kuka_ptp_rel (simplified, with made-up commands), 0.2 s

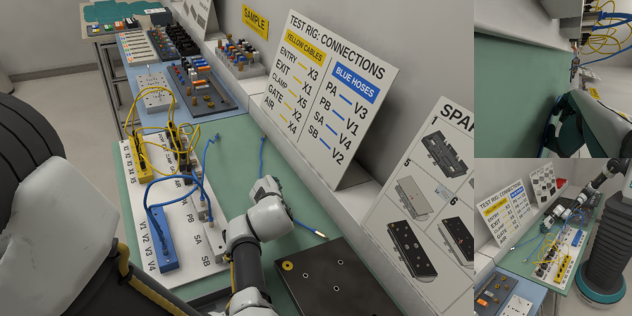R joints -17 35 91 6 -17 -31, 422 -489 855, 46 -61 -64, 80 60 0, 9, tips 18 30 107, 18 64 108, 6 44 74, -10 40 66, -21 39 59. Torso joints 446. Base. Camera -151 -354 1480, 77 -4 -64, -5 -100 0

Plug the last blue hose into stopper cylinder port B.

PTP_REL {A1 -0.82, A2 0.94, A3 1.89, A4 -0.90, A5 -1.17, A6 1.92}
GRIP(9.2)
